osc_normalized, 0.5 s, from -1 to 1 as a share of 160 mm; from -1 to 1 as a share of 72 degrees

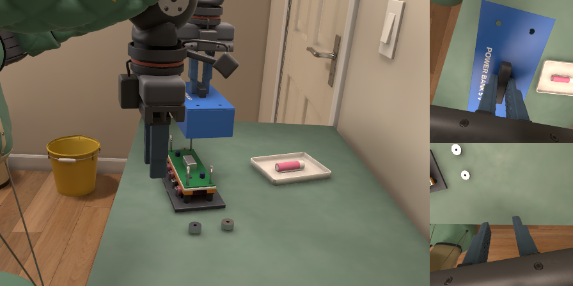R 689 -449 164, 0 0 -100, 39 -92 0, 33. L 699 -125 181, 0 0 -100, 92 38 0, 13. Camera 811 -984 416, -8 92 -38, 99 11 7

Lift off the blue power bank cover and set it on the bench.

[0.000, -0.002, -0.001, 0.000, 0.000, 0.000, 0.39, -0.002, 0.532, 0.007, 0.000, 0.000, 0.000, 1.00]
